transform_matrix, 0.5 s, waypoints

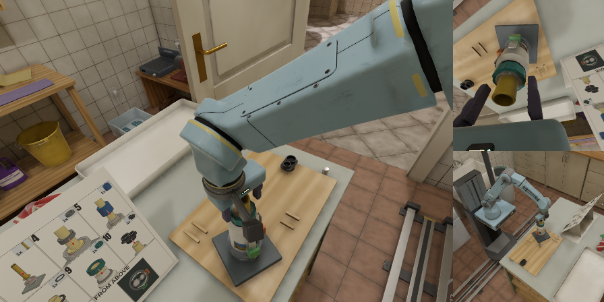R 587 129 212, 1 0 -100, 24 97 1, 67. Camera 411 306 603, 50 -54 -68, -79 -61 -9
matrix: -0.971 0.240 0.006 0.587 0.240 0.971 0.005 0.129 -0.004 0.006 -1.000 0.212; gripper: 0.067

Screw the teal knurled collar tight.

matrix: -0.954 -0.300 0.001 0.569 -0.300 0.954 0.005 0.129 -0.003 0.005 -1.000 0.212
